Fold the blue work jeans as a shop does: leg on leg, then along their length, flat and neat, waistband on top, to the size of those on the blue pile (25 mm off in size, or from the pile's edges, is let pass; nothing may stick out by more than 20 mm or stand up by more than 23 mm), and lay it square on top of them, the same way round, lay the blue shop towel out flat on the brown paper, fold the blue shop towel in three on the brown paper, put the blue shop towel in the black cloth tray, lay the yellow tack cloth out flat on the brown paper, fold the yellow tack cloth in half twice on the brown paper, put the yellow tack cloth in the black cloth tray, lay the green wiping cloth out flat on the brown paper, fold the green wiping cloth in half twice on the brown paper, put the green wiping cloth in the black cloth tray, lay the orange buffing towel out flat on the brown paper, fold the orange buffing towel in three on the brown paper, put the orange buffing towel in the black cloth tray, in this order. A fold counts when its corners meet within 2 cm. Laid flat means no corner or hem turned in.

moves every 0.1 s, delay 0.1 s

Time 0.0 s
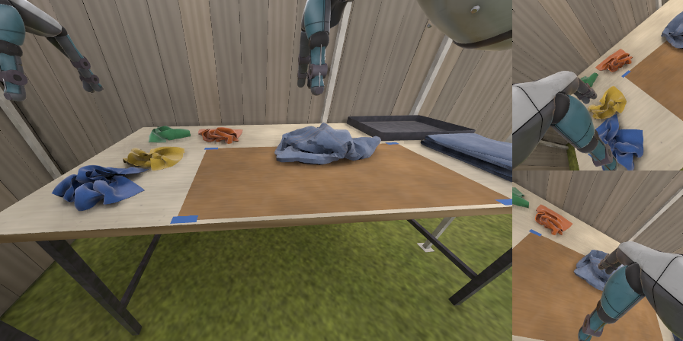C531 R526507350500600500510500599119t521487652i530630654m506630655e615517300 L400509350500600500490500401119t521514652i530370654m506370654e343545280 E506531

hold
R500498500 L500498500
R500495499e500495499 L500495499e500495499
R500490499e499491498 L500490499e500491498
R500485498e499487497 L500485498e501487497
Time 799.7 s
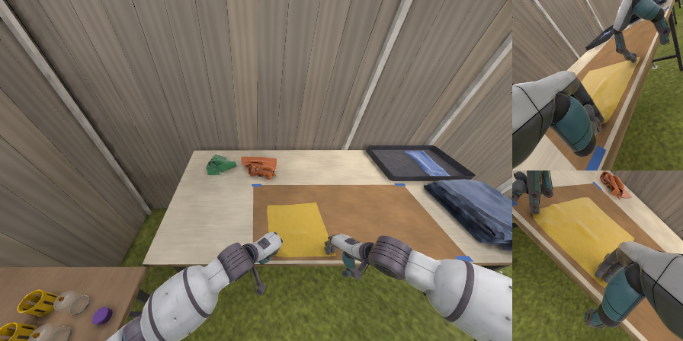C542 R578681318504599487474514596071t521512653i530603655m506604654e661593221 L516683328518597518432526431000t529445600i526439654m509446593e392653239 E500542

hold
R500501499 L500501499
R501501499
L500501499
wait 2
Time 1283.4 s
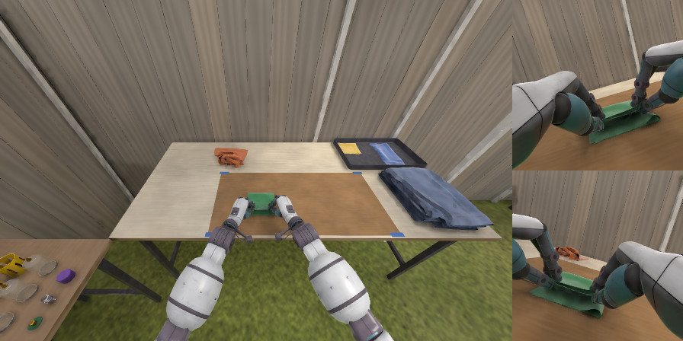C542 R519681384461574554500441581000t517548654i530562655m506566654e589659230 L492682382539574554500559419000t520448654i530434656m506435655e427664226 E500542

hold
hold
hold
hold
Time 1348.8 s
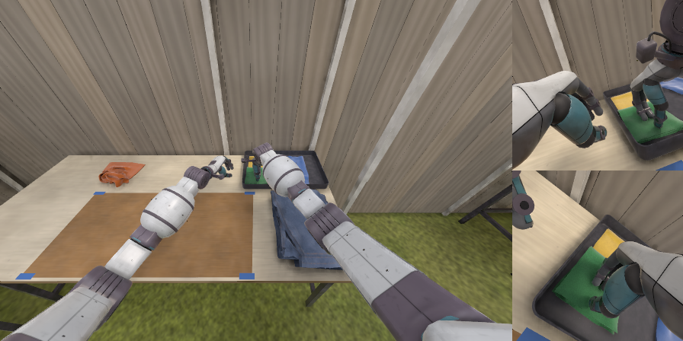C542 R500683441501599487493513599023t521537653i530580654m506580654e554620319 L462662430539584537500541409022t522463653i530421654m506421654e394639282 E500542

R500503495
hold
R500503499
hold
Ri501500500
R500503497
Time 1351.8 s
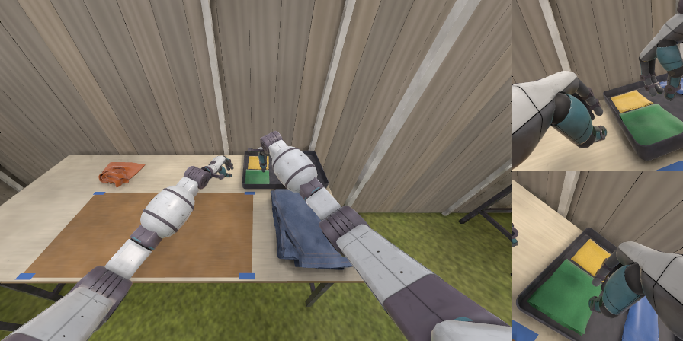C542 R509664441501600493493507600023t521537653i530580655m506580654e565621318 L462662430539584537500541409022t522463653i530421654m506421654e394639282 E500542

R502498499501500500500t500498500i500502500m500502500 L500498500t500503500i500497500m500497500
R511489493504498501500t500494500i500505500m500505500 L498489498498501504500t500506500i500494500m500494500
R521480487507496501500t500491500i500508500m500508500 L496480497496502508500t500509500i500492500m500491500
R526473485508495501500i500507500e540509482 L495474496495502509500
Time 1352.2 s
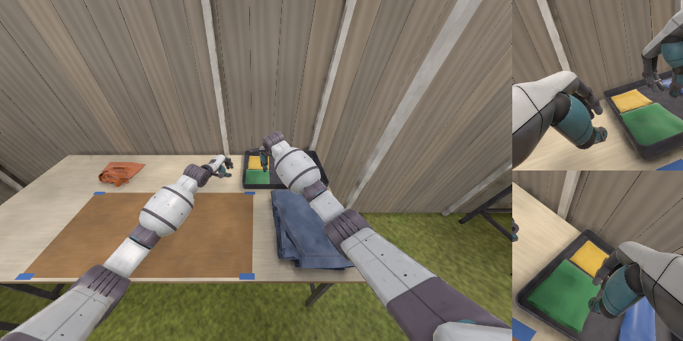C542 R512660438500600497491503600029t521533653i530583655m506583654e568622316 L461659429536586535498539408030t522467653i530417654m506417654e393638282 E500542

R526474484508494501500m500504500 L496475495495502509500
R527477485508494502500 L494477496495502510500e486480516
R528479487507495502500 L490479498495503511500
R530480488506496501500 L488480499495504511500
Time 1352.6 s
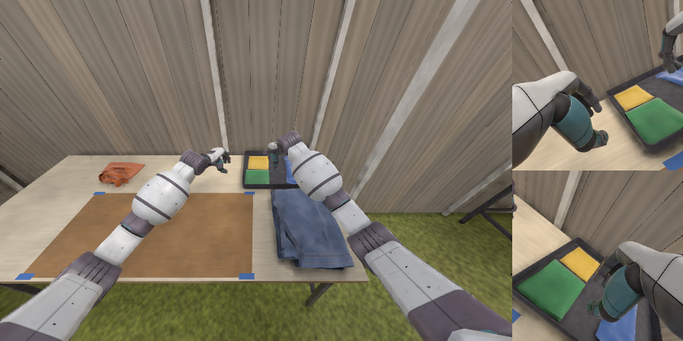C542 R523649433499599511483489598040t521528653i530588655m506588654e585626308 L458649428523593529490532406040t521472653i530412654m506411654e387631288 E500542

R531483488505496501500 L486483499495504511500
R533485487504496502500 L486483498496505512500
R532485488504496502500 L486484498496505511500
R519490493503498501500 L492489499497503507500
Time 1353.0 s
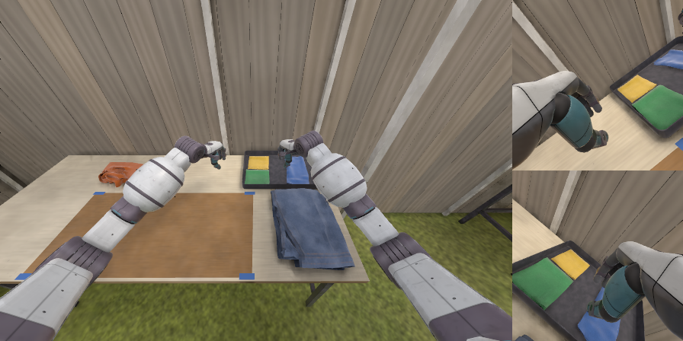C542 R537641427496598519478481596041t521528653i530588655m506588654e599627299 L451641426508597522479523405040t521472653i530412654m506411654e382621294 E500542

R506497498
hold
hold
hold
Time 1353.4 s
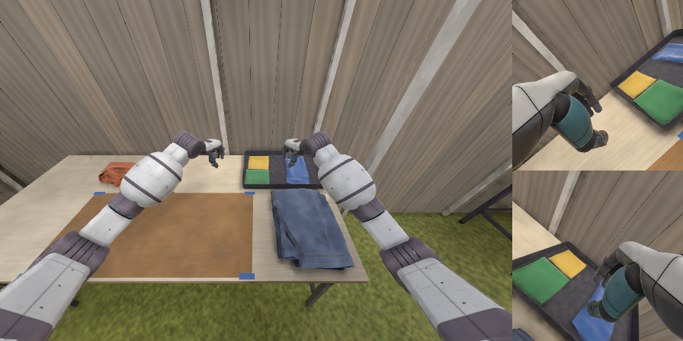C542 R540640426495598520477479595041t521528653i530588655m506588654e604627296 L450640426505598520476520405040t521472653i530412654m506411654e381618296 E500542

hold
hold
R501500500 L501500500
hold
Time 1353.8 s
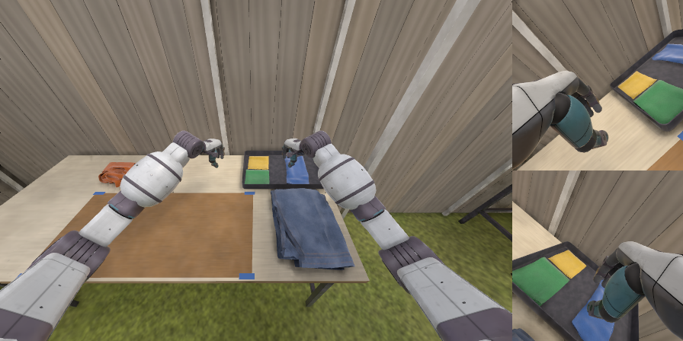C542 R540639426495598520477479595041t521528653i530588655m506588654e604627296 L450639426505598520476520405040t521472653i530412654m506411654e380618297 E500542

R500501500
hold
hold
hold
B500502500
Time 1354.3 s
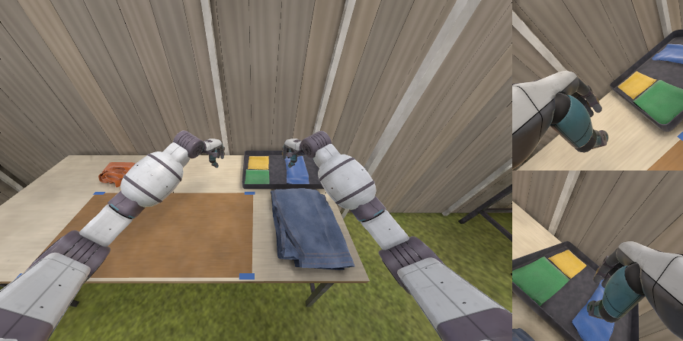C542 R540640426495598520477479595041t521528653i530588655m506588654e604627296 L450639426505598520476520405040t521472653i530412654m506411654e381618297 E500542

L500501500 B500503500
B500505500
B501507500
B501508500
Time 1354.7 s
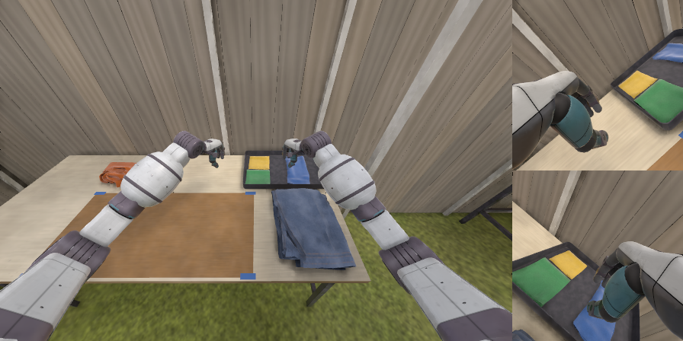C542 R540640426495598520477479595041t521528653i530588655m506588654e604627296 L450640426505598520476520405040t521472653i530412654m506411654e381618296 E500542

B501510500
B501512500
B501513500
B501514500
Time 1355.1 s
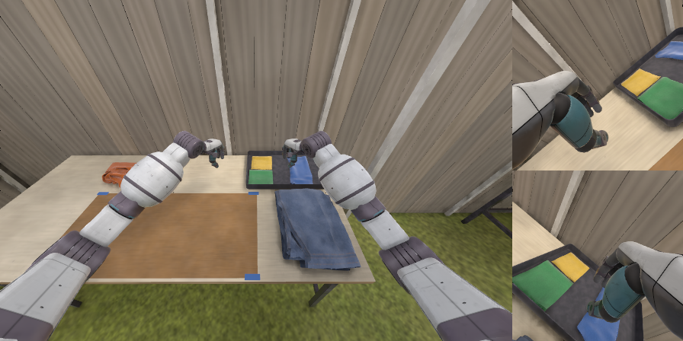C542 R540640426495598520477479595041t521528653i530588655m506588654e604627296 L450640426505598520476520405040t521472653i530412654m506411654e381618296 E500542

B501516500
B501518500
B501520500
B502521500
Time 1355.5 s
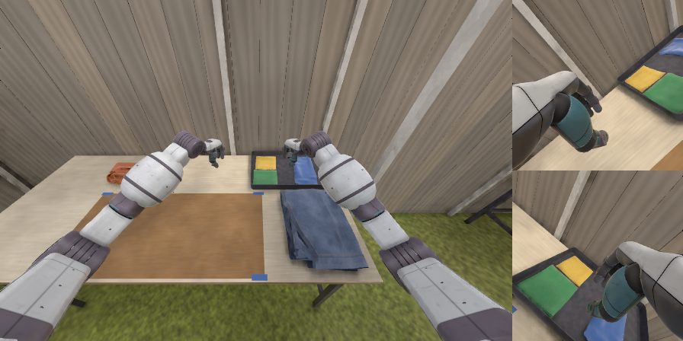C542 R540640426495598520477479595041t521528653i530588655m506588654e605627296 L450640426505598520476520405040t521472653i530412654m506411654e381618296 E500542

B502522500
R500500500 B502523500
B502525500
B502526500
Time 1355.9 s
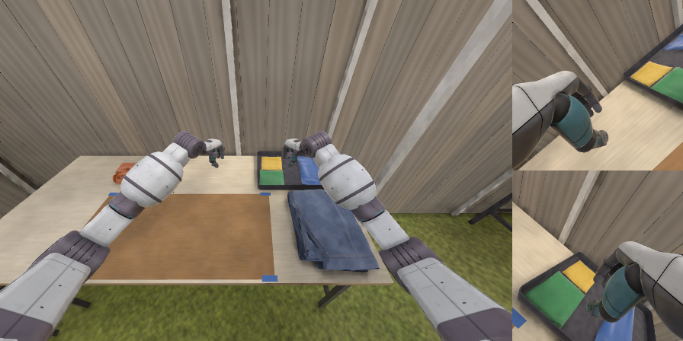C542 R540640426495598520477479595041t521528653i530588655m506588654e605627296 L450640426505598520476520405040t521472653i530412654m506411654e382618296 E500542

B502528500
B502529500
B502530500
B502531500
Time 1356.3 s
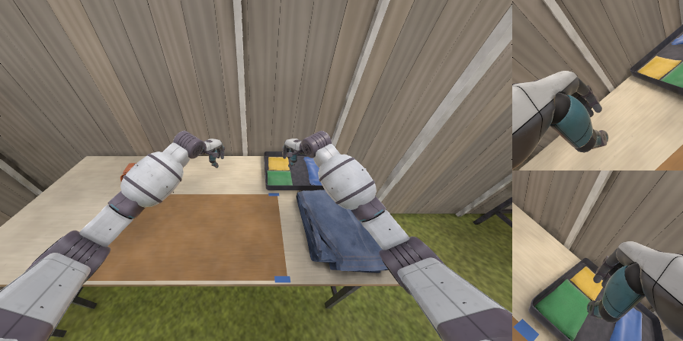C542 R540640426495598520477479595041t521528653i530588655m506588654e606627296 L450640426505598520476520405040t521472653i530412654m506411654e382618296 E500542

B503532500
B503533500
B503534500
B503535500
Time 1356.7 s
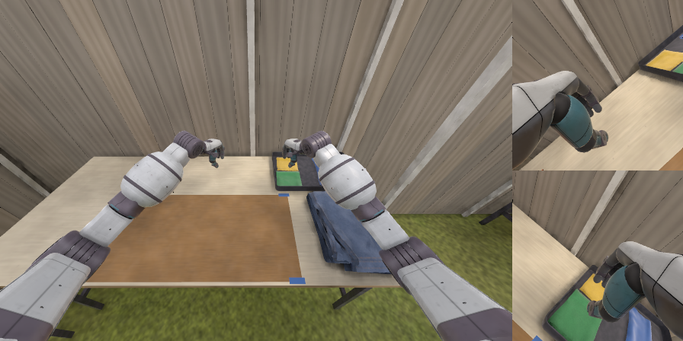C542 R540640426495598520477479595041t521528653i530588655m506588654e606627296 L450640426505598520476520405040t521472653i530412654m506411654e382618296 E500542

B503536500
B502536500
B502537500
B503538500
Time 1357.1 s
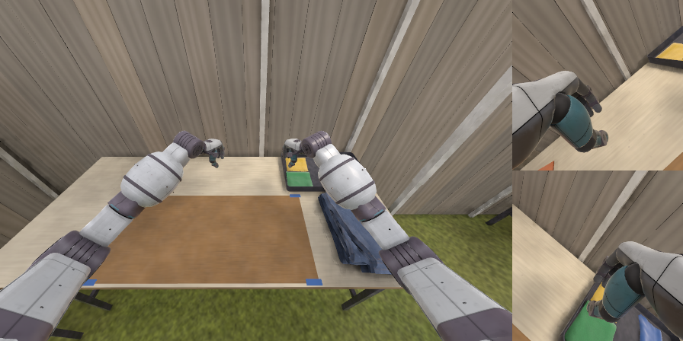C542 R540640426495598520477479595041t521528653i530588655m506588654e606627296 L450640426505598520476520405040t521472653i530412654m506411654e383618296 E500542

B503539500
B503539500
B503539500
B503540500
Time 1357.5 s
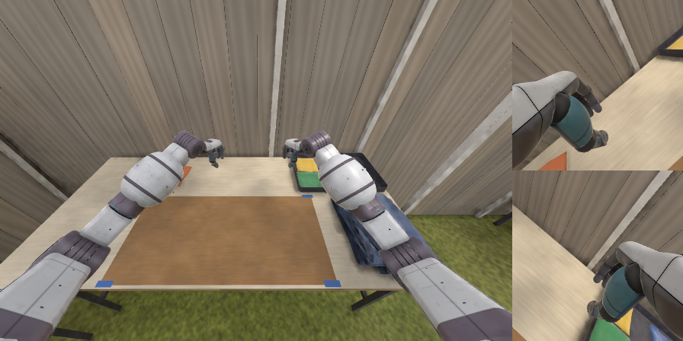C542 R540640426495598520477479595041t521528653i530588655m506588654e606627296 L450640426505598520476520405040t521472653i530412654m506411654e383618296 E500542

B503540500
B503540500
B503541500
B504541500
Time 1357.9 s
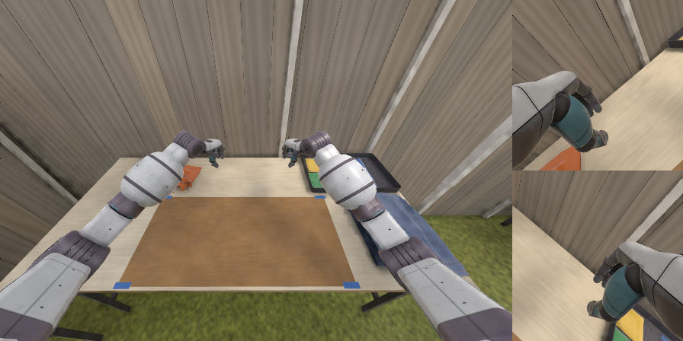C542 R540640426495598520477479595041t521528653i530588655m506588654e606627296 L450640426505598520476520405040t521472653i530412654m506411654e383618296 E500542

B504541500
B503541500
B503540500
B503540500
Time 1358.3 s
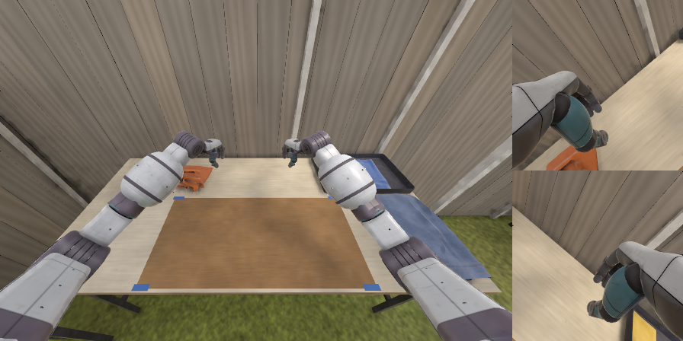C542 R540640426495598520477479595041t521528653i530588655m506588654e606627296 L450640426505598520476520405040t521472653i530412654m506411654e383618296 E500542

B503540500
B503540500
B503540500
B503539500
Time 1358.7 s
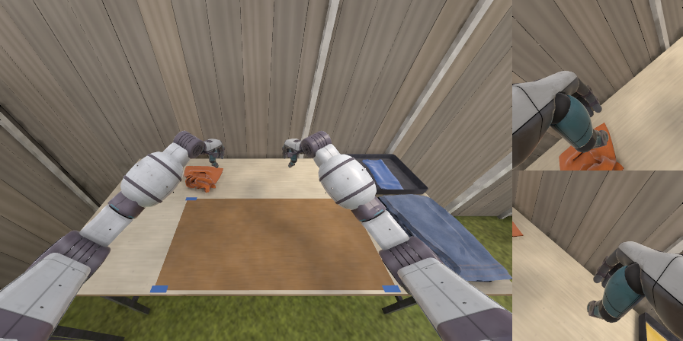C542 R540640426495598520477479595041t521528653i530588655m506588654e606627296 L450640426505598520476520405040t521472653i530412654m506411654e383618296 E500542

B503538500
B503538500
B503538500
B503537500
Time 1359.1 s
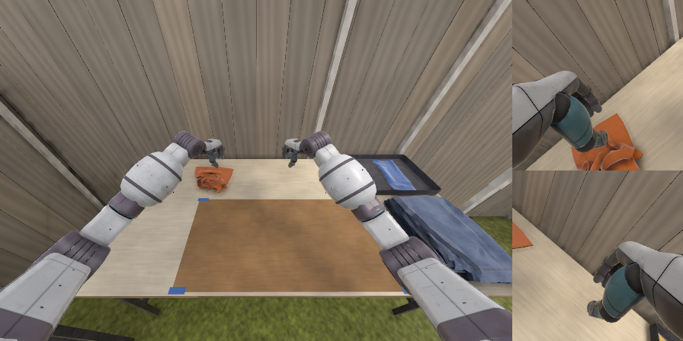C542 R540640426495598520477479595041t521528653i530588655m506588654e606627296 L450640426505598520476520405040t521472653i530412654m506411654e383618296 E500542

B503536500
B503535500
B502534500
B502533500
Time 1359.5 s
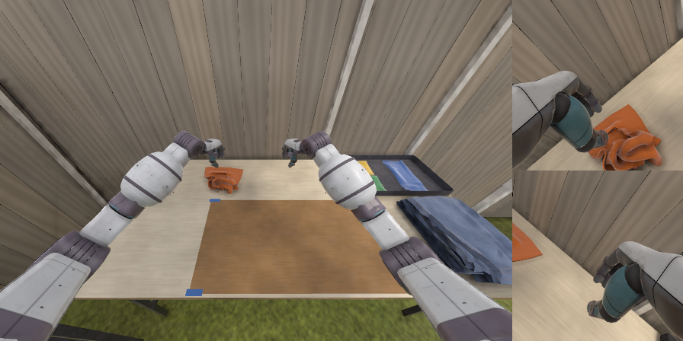C542 R540640426496598520477479595041t521528653i530588655m506588654e606627296 L450640426505598520476520405040t521472653i530412654m506411654e383618296 E500542

B502532500
B503531500
B503530500
B502529500
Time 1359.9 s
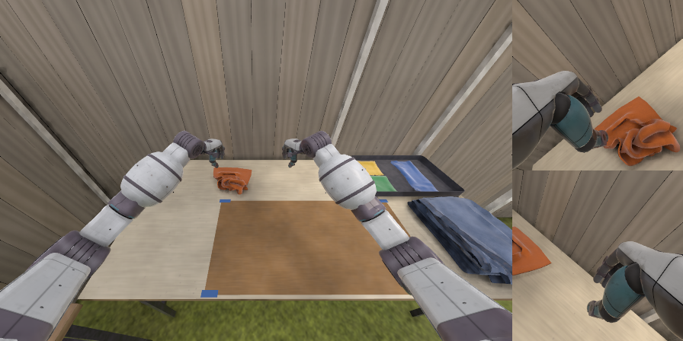C542 R540639426496598520477479595041t521528653i530588655m506588654e606627296 L450639426505598520476521405040t521472653i530412654m506411654e382618296 E500542

B502528500
B502526500
B502525500
B502524500
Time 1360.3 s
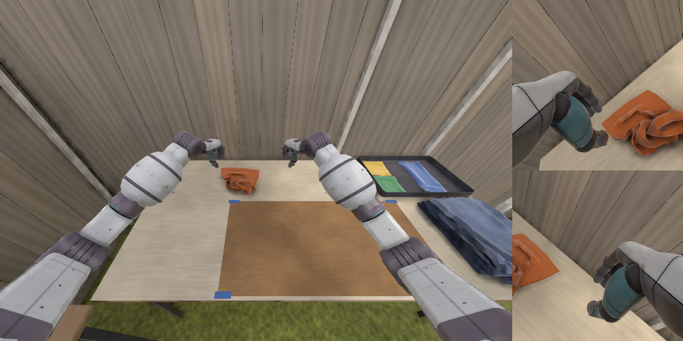C542 R540639426496598520477479595041t521528653i530588655m506588654e605627296 L450640426505598520476521405040t521472653i530412654m506411654e382618296 E500542

B502522499
B502520500
B501519500
B501518500
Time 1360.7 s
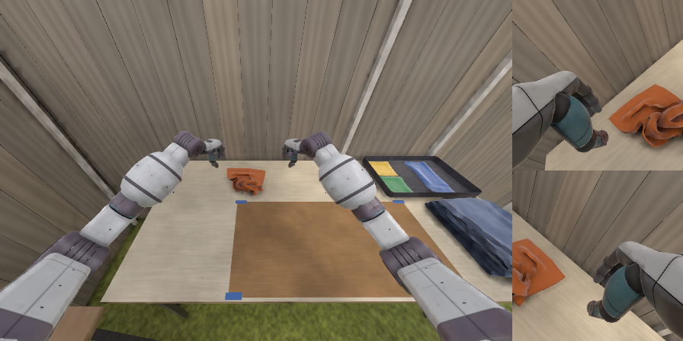C542 R540640426496598520477479595041t521528653i530588655m506588654e605627296 L450640426505598520476520405040t521472653i530412654m506411654e382618296 E500542

B501517500
B501515500
B501513500
B501512500
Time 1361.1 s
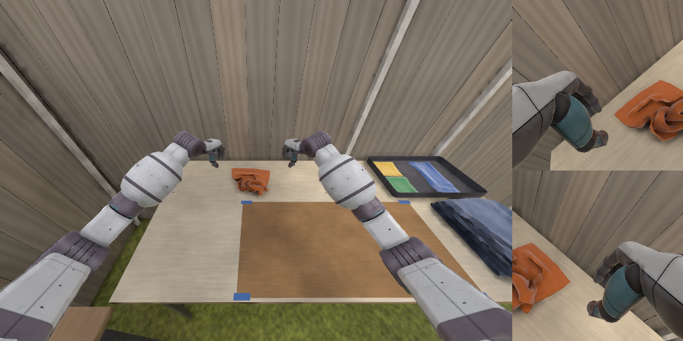C542 R540640426496598520477479595041t521528653i530588655m506588654e605627296 L450640426505598520476521405040t521472653i530412654m506411654e382618296 E500542

B501510500
B501508500
B501507500
B500505500
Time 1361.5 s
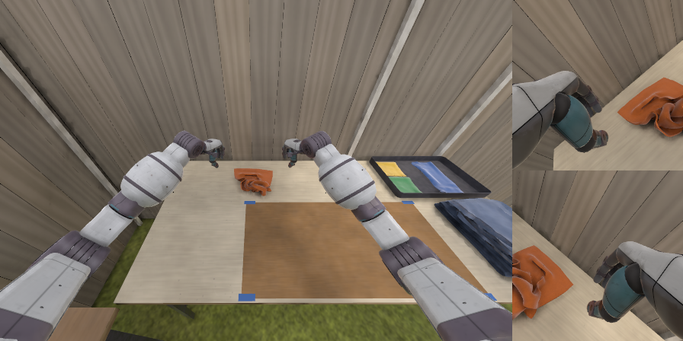C542 R540640426496598520477479595041t521528653i530588655m506588654e604627296 L450640426505598520476520405040t521472653i530412654m506411654e381618296 E500542

B500503500
hold
hold
hold
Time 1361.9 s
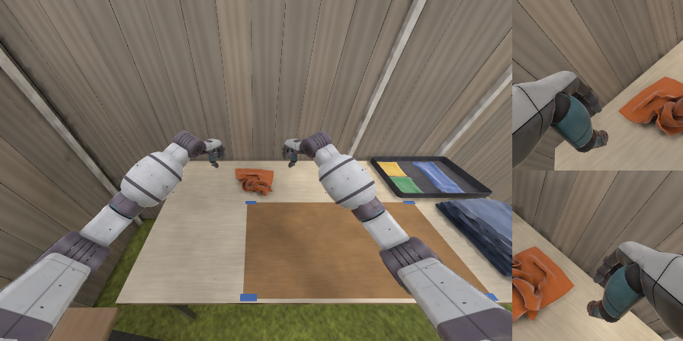C542 R540640426496598520477479595041t521528653i530588655m506588654e604627296 L450640426505598520476520405040t521472653i530412654m506411654e381618297 E500542

hold
hold
R499501501t500501500i500499500 L501501501i500499500
R494506505497500501500t500505500i500495500m500496500 L506506507497500499500t500496500i500502500m500503500
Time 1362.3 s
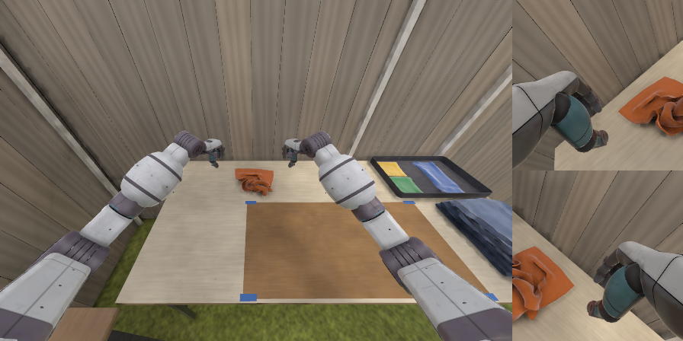C542 R540640426495598520477479595041t521528653i530588655m506588654e604627296 L450640426505598520476520405040t521472653i530412654m506411654e381618296 E500542

R489512510495500502500t500508500i500492500m500493500 L511512514495500498500t500492500i500506500m500507500
R487515514494500503500t500510500i500490500m500490500 L514515518494500497500t500489500i500510500m500510500
R487516515494499503500t500511500i500489500m500489500 L514516519494500497500t500490500i500511500m500511500
R487514514494499502500i500494500m500495500 L515513518494501497500t500497500i500504500m500503500
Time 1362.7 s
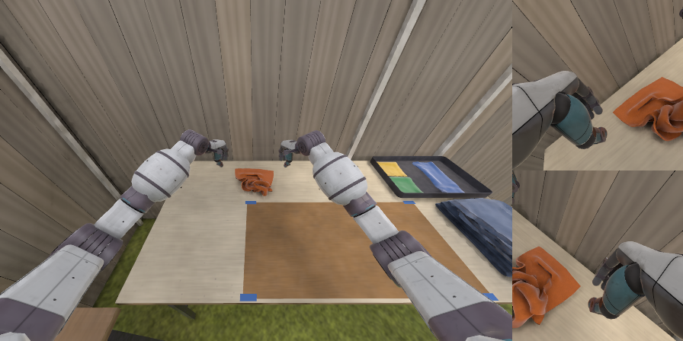C542 R535645430492599513477486596023t521536653i530579655m506580655e599626300 L455645432508599512477514404024t522464653i530419654m506419654e387618302 E500542

R487512514494500502500t500503500i500495500m500495500 L514512516494500498500t500496499i500503499m500501499
R487513513494500503500t500499500m500499500 L513513516495500498500t500502500i500501500m500501500
R487515513494500503500t500502499i500496499m500498499 L513514517495500497500t500498501i500503501m500504501
R487515513494500503500t500501500i500499500m500499500 L514515517494500497500i500502501m500503501
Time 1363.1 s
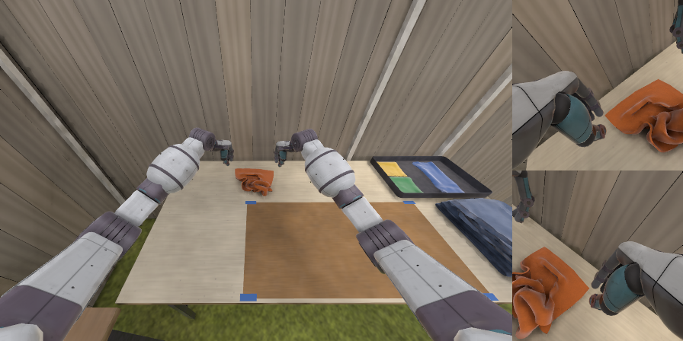C542 R530651436488599503477494597013t521541653i530573655m506575655e591624308 L461651439512599503476506403017t522461653i530424654m506423654e397616310 E500542

R487513514495500502500i500499500 L514514517494500497500t500496500i500503500m500503500
R487514513495500502500t500503499i500498499m500499500 L513515517495500498500t500493498i500505498m500503499
R487516513494500503500t500501500i500501500m500499500 L513515517495500498500t501486496i500510497m500506498
R488516513495500503500 L513515516495500498500t500499500i500501500m500501500
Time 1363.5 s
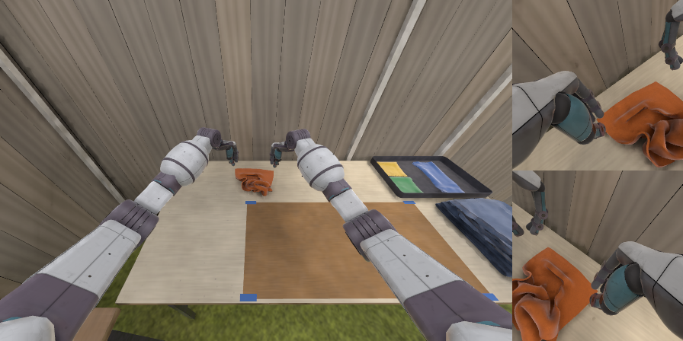C542 R524658442484599494476503597009t522543652i530571654m506573654e582620314 L468658446516598493476497403008t522456652i530428654m506427654e408613318 E500542

R490516513496500502500 L511516515496500498500t500498500i500501500m500501500
R494520511 L506520512t499507502i500495502m500498501
R498522510 L502523510
R500524509 L500523510
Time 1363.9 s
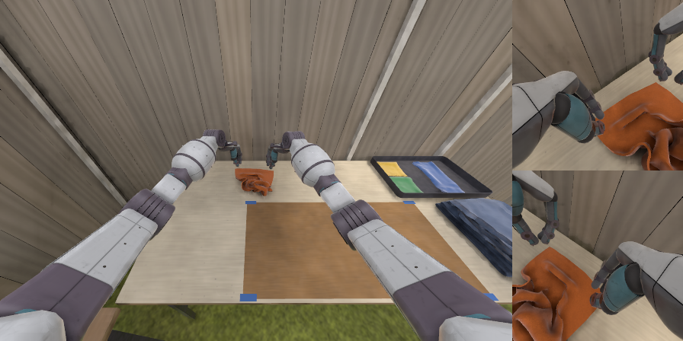C542 R520666447481597488476508597010t521543653i530573655m506573654e573616320 L472666452519597488476493403006t522454652i530429654m506428654e419609324 E500542

R500523509 L500522509m500499500
R501523506 L499524506
R500524502 L499525502
R500516500 L499515500
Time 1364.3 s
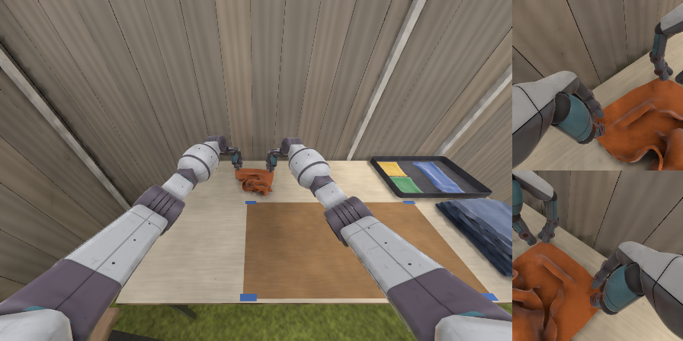C542 R520676450481598488476507597010t521543653i530573655m506573654e568615322 L471676455519597488476493403009t521457653i530427655m506427654e427607327 E500542

hold
L500498500
hold
R500502499
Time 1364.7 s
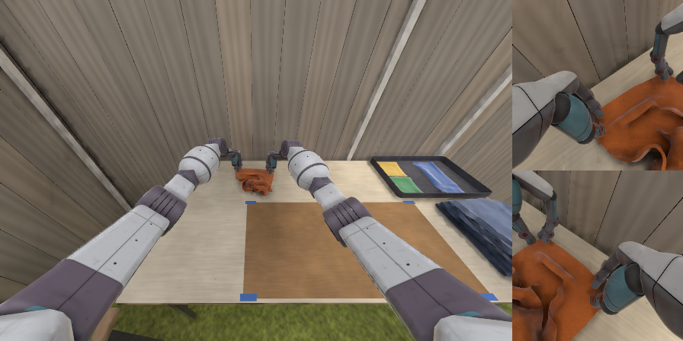C542 R520679450481598489476507597010t521543653i530573655m506573654e567615322 L471678455518598489476493403010t521457653i530427655m506427654e428608327 E500542

hold
R500499501 L500500502
R500500501
hold
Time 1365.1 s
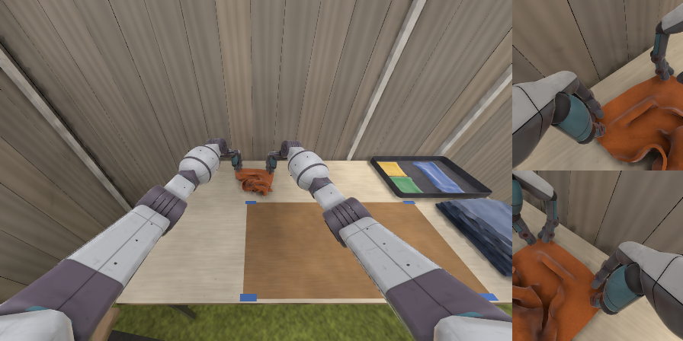C542 R520679450482598489476507597010t521543653i530573655m506573654e567615322 L471679455519598489476493403010t521457653i530427655m506427654e428607327 E500542

hold
R499502500 L500503500
R499505500 L500506500
R500507500 L500507500
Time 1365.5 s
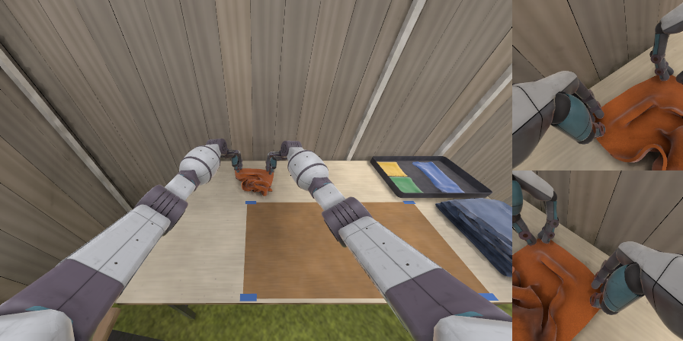C542 R520680450482598489476507597010t521543653i530573655m506573654e566615322 L471680456519598489476493403010t521457653i530427655m506427654e429607327 E500542

R500506500 L500506501
R500506500 L500505501
R500506500 L500505500
L500504500
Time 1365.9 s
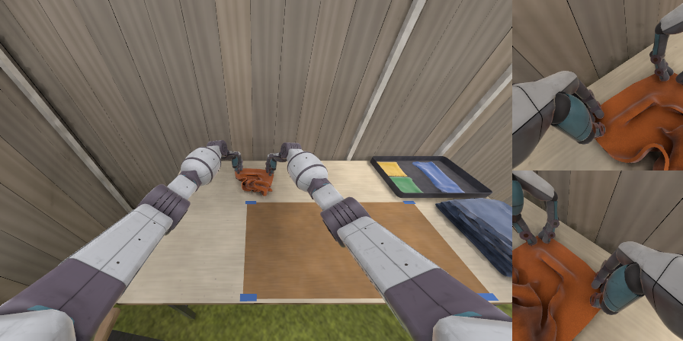C542 R520682450482598489476507597010t521543653i530573655m506573654e565615322 L471682456519598489476493403010t521457653i530427655m506427654e430607328 E500542

R499501500 L500502500
hold
Lm500499501
R501501500m500501501 L501501500
R505501496 L505501500
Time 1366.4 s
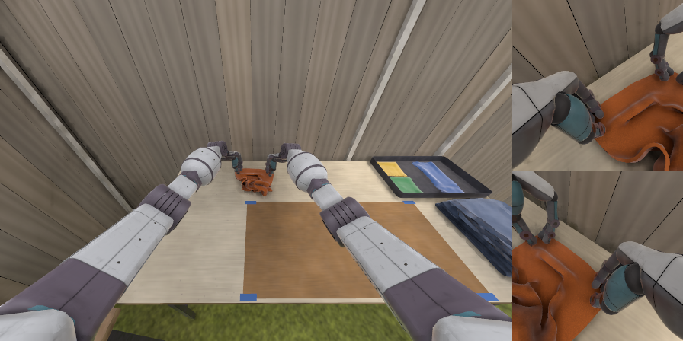C542 R520683450482598489476507597009t521543653i530573655m506572654e565615322 L471683456518598489476494403009t521457653i530427655m506427654e431607328 E500542

R509501491 L511501500
R512501489 L514501500499499500500
R513501489m500501500 L515501501
R512501489 L514501501500499500500m499497502
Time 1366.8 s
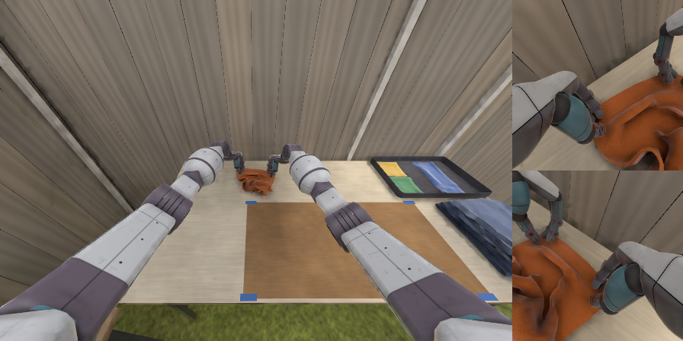C542 R523683447482598489476506597010t521543653i530573655m506573655e569619319 L475683456518598489477493403009t521457653i530427655m506428654e433607328 E500542

R512502489 L513501501
R510501488 L512501500
R509501487 L513501499m500496502
R508501486 L513502498500499500500
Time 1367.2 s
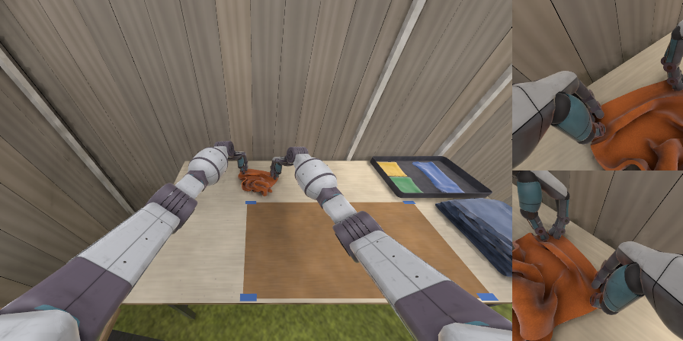C542 R527683442482598489476506597010t521543653i530573655m506573654e575623314 L480683456518598489478493403009t521457653i530427655m505428654e436607329 E500542

R508501486 L513502499
R508501486m500500501e516506489 L512502499
R508501487 L513501498m500496502
R508501486 L513502498499499499500
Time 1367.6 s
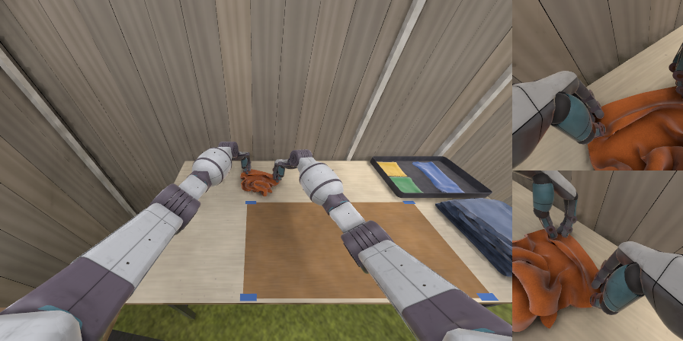C542 R530683436482598489476506597010t521543653i530573655m506574654e582627308 L485683456518598489479493403009t521457653i530427655m506428654e438607329 E500542

R507502486 L513502497
R506502486 L513502496500500500500
R506501485 L513502496e500502499
R505502485 L513502496
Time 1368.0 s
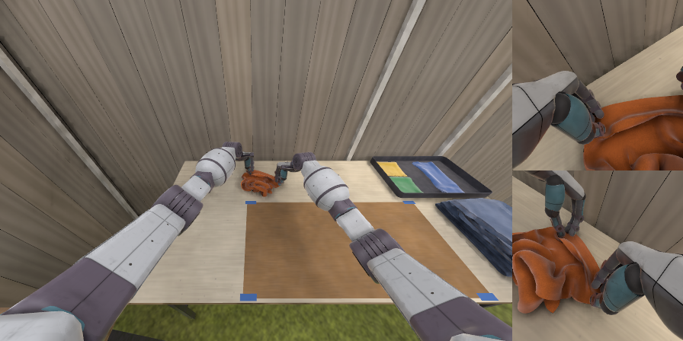C542 R533683430482598489476506597010t521543653i530573655m506573655e587630303 L491683454519598489479493402010t521457653i530427655m506426655e440609328 E500542

R504502486 L512502496
R505501485 L513503496m500498501
R505502484m499500500 L513503496
R504502485 L513503495
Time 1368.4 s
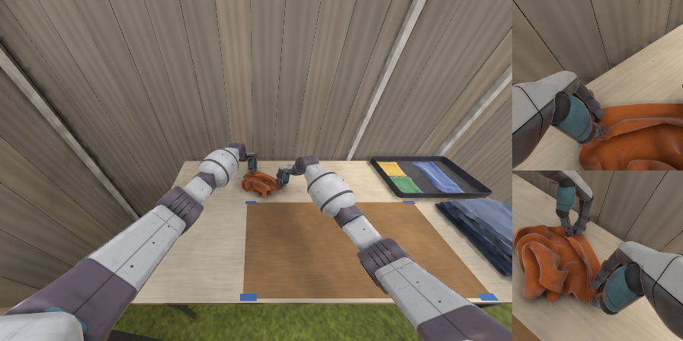C542 R535683423482598489476506597010t521543653i530573655m506573655e592633297 L496683453518598490479494402010t521457653i530427655m506426655e441609327 E500542

R505501485 L512503495m500498500
R505501485 L513502496
R504502485 L513502496
R504502486m501500500 L513502496m500498501
